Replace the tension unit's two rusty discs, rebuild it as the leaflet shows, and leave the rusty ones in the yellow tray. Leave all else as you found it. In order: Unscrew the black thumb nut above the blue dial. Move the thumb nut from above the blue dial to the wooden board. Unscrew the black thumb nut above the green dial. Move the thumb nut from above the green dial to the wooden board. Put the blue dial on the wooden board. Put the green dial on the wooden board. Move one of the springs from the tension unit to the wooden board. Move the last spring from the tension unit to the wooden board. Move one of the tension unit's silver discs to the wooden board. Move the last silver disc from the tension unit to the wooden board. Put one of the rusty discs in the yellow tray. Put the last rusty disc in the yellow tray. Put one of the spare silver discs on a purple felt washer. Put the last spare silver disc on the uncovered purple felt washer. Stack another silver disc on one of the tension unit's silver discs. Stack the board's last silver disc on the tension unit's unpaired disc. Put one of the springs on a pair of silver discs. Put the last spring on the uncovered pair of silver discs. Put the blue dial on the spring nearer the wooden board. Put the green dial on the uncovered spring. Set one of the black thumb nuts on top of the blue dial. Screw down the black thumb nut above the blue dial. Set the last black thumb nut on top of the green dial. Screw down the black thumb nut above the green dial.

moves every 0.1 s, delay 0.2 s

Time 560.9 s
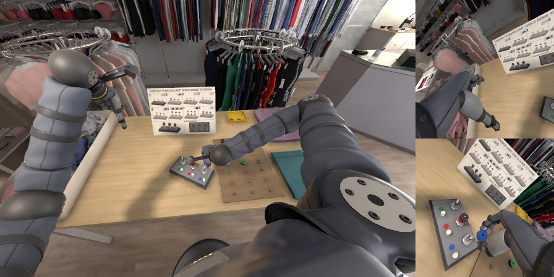C548 R500646337496600500476499597022t516529624i524567625m506565625r490543556l478542551e580567333 L425581343500600500547500412096t515512623i521394624m504394625r487393622l472396602e407585269

R498506497
R500505498
R501504499
R500502500
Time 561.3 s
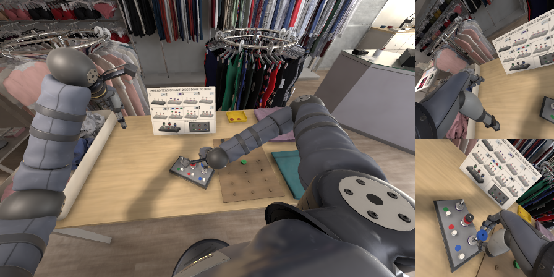C548 R497648335496600500476499597022t516529624i524567625m506565625r490543556l478542551e577569334 L425580343500600500547500412096t515512623i521394624m504394625r487393622l472396602e407585269

hold
hold
R500500500
hold
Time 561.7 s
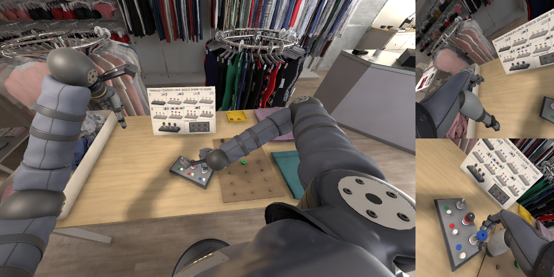C548 R497649335496600500476499597022t516529624i524567625m506565625r490543556l478542551e576570334 L425580343500600500547500412096t515512623i521394624m504394625r487393622l472396602e407585269

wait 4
R500500499500500501500
hold
R500501499500500501500
R499501500499500502500
hold
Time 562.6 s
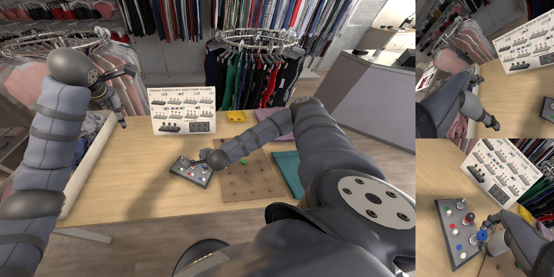C548 R497650335495600500476499597022t516529624i524567625m506565625r490543556l478542551e577570334 L425580343500600500547500412096t515512623i521394624m504394625r487393622l472396602e407585269

R500500500500500500500
hold
hold
Rt499507499i499495499
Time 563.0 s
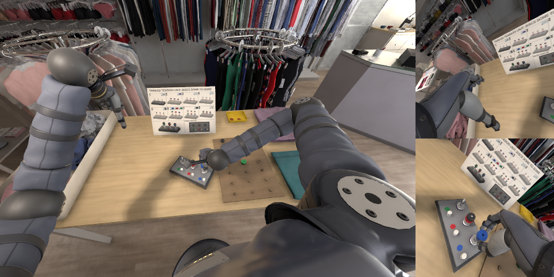C548 R497650335493600499476499597022t516529624i524567625m506565625r490543556l478542551e577570333 L425580343500600500547500412096t515512623i521394624m504394625r487393622l472396602e407585269

hold
hold
hold
hold
R501500500
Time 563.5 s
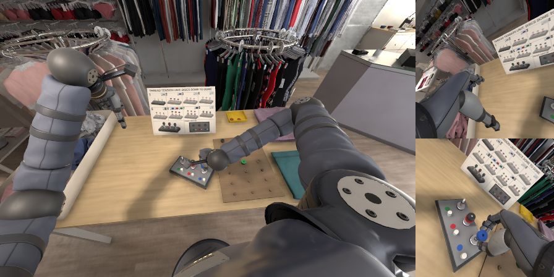C548 R497650335493600499476499597022t514529624i524566625m506565625r490543556l478542551e577570333 L425580343500600500547500412096t515512623i521394624m504394625r487393622l472396602e407585269

Rt501507498i500497499m500498500
Rt501506498r500500501
Rl501500501
Rt501506499i499496499
Rt501507499m500497499
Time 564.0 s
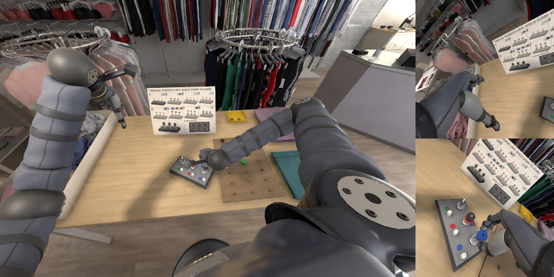C548 R497650335493600499476499597022t515529624i524567625m506566626r490543556l478542551e578570333 L425580343500600500547500412096t515512623i521394624m504394625r487393622l472396602e407585269

Rt501508498i499495499r500500499
Rm500496499l500500499
hold
hold
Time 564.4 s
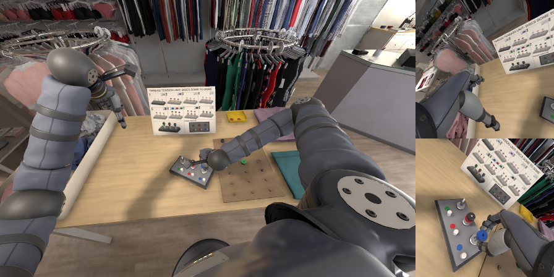C548 R497650335493600499476499597022t515529624i524567625m506566626r490543557l479542552e578570333 L425580343500600500547500412096t515512623i521394624m504394625r487393622l472396602e407585269

hold
hold
R500500500501500499500
R500500500501500498500
R500500500500500498500
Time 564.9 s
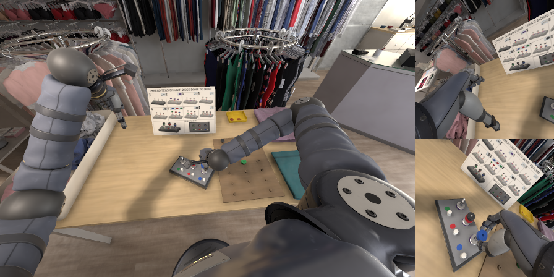C548 R497650335494600500476499597021t515529624i524566625m506565626r490543556l478542551e578570333 L425580343500600500547500412096t515512623i521394624m504394625r487393622l472396602e407585269

R499500499500500498500
R499500499501500498500
hold
hold
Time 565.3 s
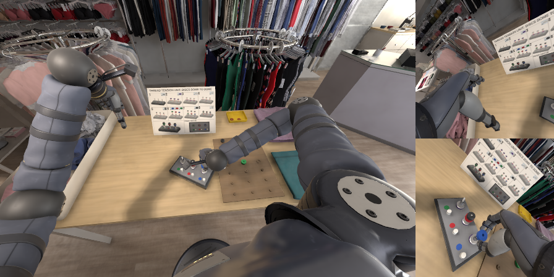C548 R497650335497600500476499597021t515529624i524566625m506565626r490543556l478542551e576570334 L425580343500600500547500412096t515512623i521394624m504394625r487393622l472396602e407585269

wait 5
R500501500
R500503500
R500504500
R499505500
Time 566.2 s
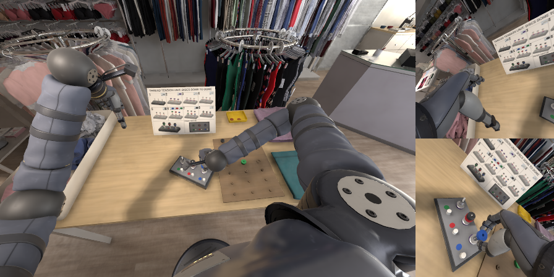C548 R497650335497600501476498597021t515529624i524566625m506565626r490543556l478542551e575570334 L425580343500600500547500412096t515512623i521394624m504394625r487393622l472396602e407585269

R499506500
R499506500
R499506500
R500506500t502508499
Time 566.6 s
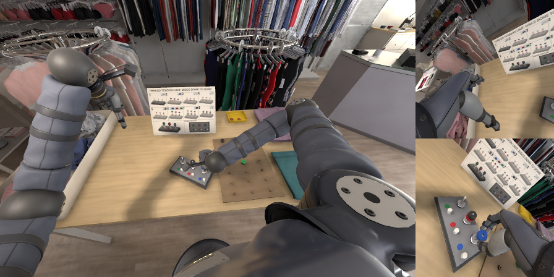C548 R497653335497600501476499597021t515529624i524566625m506565626r490543556l478542551e575572334 L425580343500600500547500412096t515512623i521394624m504394625r487393622l472396602e407585269

R500505500
R499504500
Rt501506498i499496499m500498499
Rt500505498i500497499m500499499r500500501l500499501
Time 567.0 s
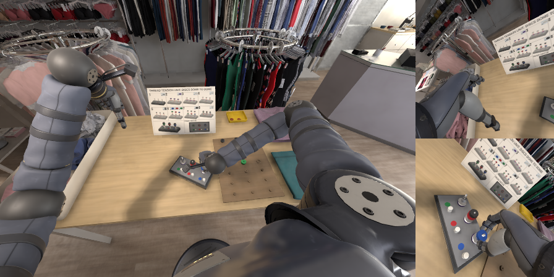C548 R497655335497600501476499597022t516529625i524566625m506565626r490543556l478542551e574573334 L425580343500600500547500412096t515512623i521394624m504394625r487393622l472396602e407585269

R500500501t500504499i500498500r500499502l500499502
Rt500505499r500499503l501499503
R500500500t501509498i499496499m500497499l501500502
Rr500500499l500501500
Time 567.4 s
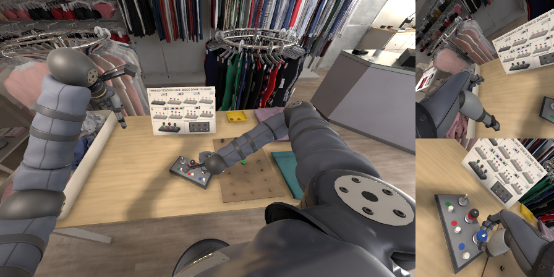C548 R497656335497600501476499597022t515528624i524566625m506565625r490542557l478541552e574574334 L425580343500600500547500412096t515512623i521394624m504394625r487393622l472396602e407585269

Rr500501498l500501498
hold
hold
Rt501507498i500497499
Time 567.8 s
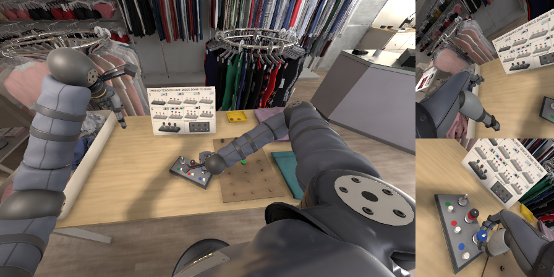C548 R497656335497600501476499597022t515529624i523566625m506565625r490542558l478541552e574574334 L425580343500600500547500412096t515512623i521394624m504394625r487393622l472396602e407585269

Rt500503500i500499500m500499500
Rt500499500i500501500m500501500
Rt500498500i500502500m500502500
Rt500497500i500503500m500503500
hold
Ri499500500m500502500r500499501l500499501
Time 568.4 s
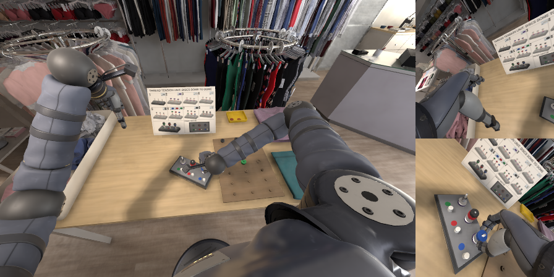C548 R497656335497600501476499597025t515527625i524568625m506566625r490543557l478541552e574574334 L425580343500600500547500412096t515512623i521394624m504394625r487393622l472396602e407585269

Rt500499500i500499500r500498504l500499504
Rt500497500i500502500m500503500r500499504l500499503
Rt500496500i501504500m500504500r500499503
Rr500500502l501498503
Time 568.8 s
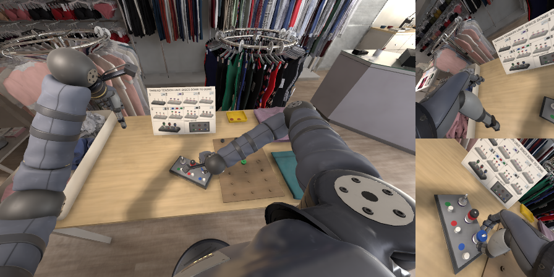C548 R497656335497600501476498597029t515525625i523569625m506569625r490541559l478541553e574574334 L425580343500600500547500412096t515512623i521394624m504394625r487393622l472396602e407585269

Rr500500502
Rr500500502l501499503
Rr500500502
Rr500500502
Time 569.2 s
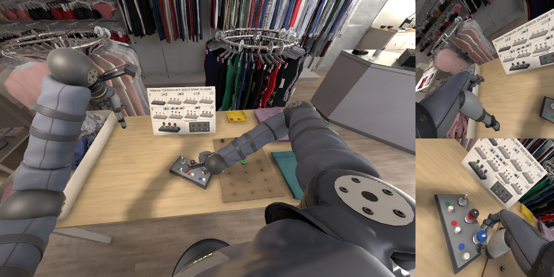C548 R497656335497600501476499597036t515521625i524573625m506572625r490541563l479539557e574574334 L425580343500600500547500412096t515512623i521394624m504394625r487393622l472396602e407585269

Rl500501501
Rr500499501
hold
R500497500r500500501e499496501
R500494499e500494501
R500491499e502494501
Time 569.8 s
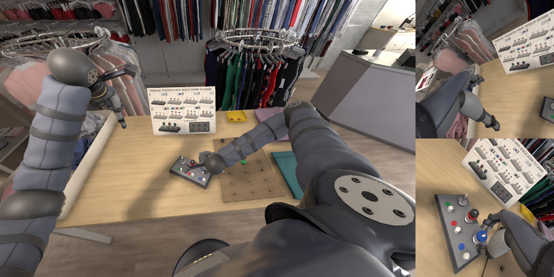C548 R497656335497600501476499597036t515521625i524573625m506572625r490540566l479539559e574574334 L425580343500600500547500412096t515512623i521394624m504394625r487393622l472396602e407585269

R501488499e503494501
R502483500e506491500
R504479502e510488498
R514486505e519488495
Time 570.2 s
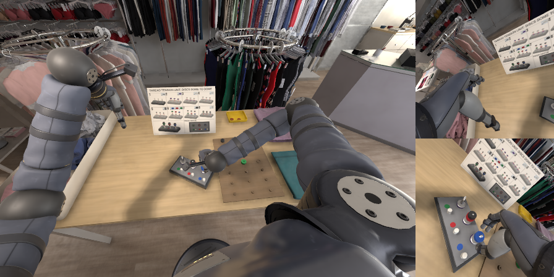C548 R497651335497600501476498597036t515521625i524573625m506572625r490540566l479539559e575570334 L425580343500600500547500412096t515512623i521394624m504394625r487393622l472396602e407584269

R526496507
R536500510
R541502513
R543505513
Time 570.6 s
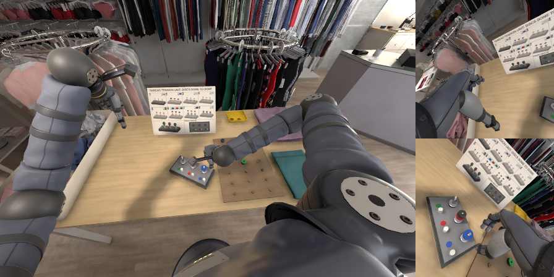C548 R505646338497600501476498597036t515521625i524573625m506573625r490540566l479539559e583566332 L425580343500600500547500412096t515512623i521394624m504394625r487393622l472396602e407585269

R544507513t500499500m500501500e539491472
R544509514500500499500
R543510515i500501500
R542512513499500499500
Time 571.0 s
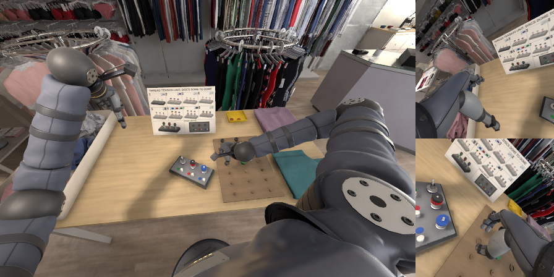C548 R524649344498600501476499597037t515521625i524573625m507573625r490540566l479539559e601563320 L425580343500600500547500412096t515512623i521394624m504394625r487393622l472396602e407585269

R540512511
R534509510500500499500
R527507509
R520508508
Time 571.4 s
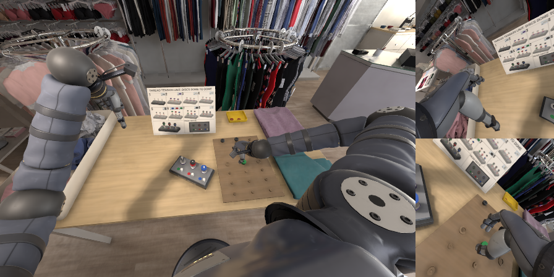C548 R543654350499600500476500597038t515520625i524574625m507573625r490540566l479539559e613561308 L425580343500600500547500412096t515512623i521394624m504394625r487393622l472396602e407585269

R514510506500500499500
R509512503
R505512501
R502511500
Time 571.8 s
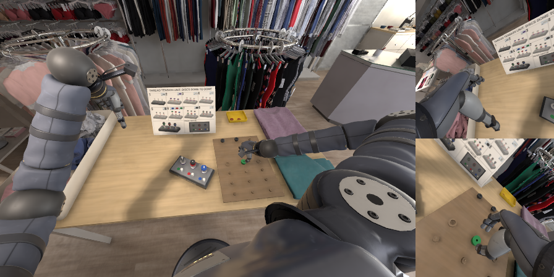C548 R551658353500600500476500597038t515520625i524574625m507573625r490540566l479539559e617561304 L425580343500600500547500412096t515512623i521394624m504394625r487393622l472396602e407585269

R501511500
R500509500
R499507500
R500504500
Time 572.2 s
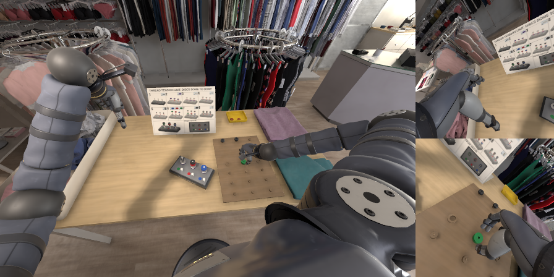C548 R552663353500600500476500597038t515520625i524574625m507573625r490540566l479539559e615562306 L425580343500600500547500412096t515512623i521394624m504394625r487393622l472396602e407585269

hold
hold
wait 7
R500502500
R500504500i500499500
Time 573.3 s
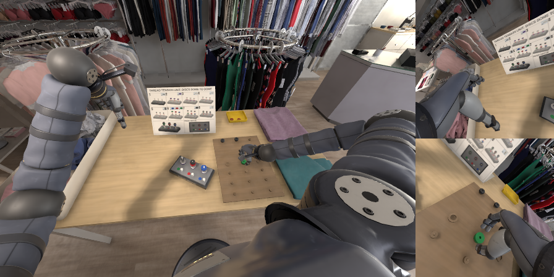C548 R552664353500600500476500597038t515520625i524574625m507573625r490540566l479539559e614562307 L425580343500600500547500412096t515512623i521394624m504394625r487393622l472396602e407585269

R500505500
R501506500t500501500m500499500
R501506500
R500506500t500502500
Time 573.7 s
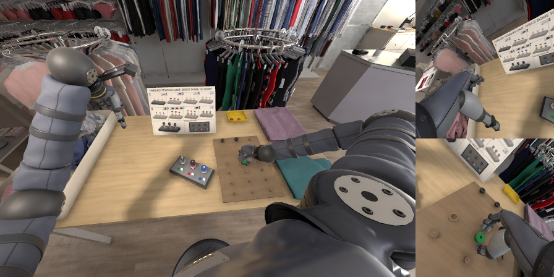C548 R552666353500600500476500597038t515520625i524573625m507573625r490540566l479539559e614563308 L425580343500600500547500412096t515512623i521394624m504394625r487393622l472396602e407585269

R500505500t500501500
R500504500
Rt500499500
hold
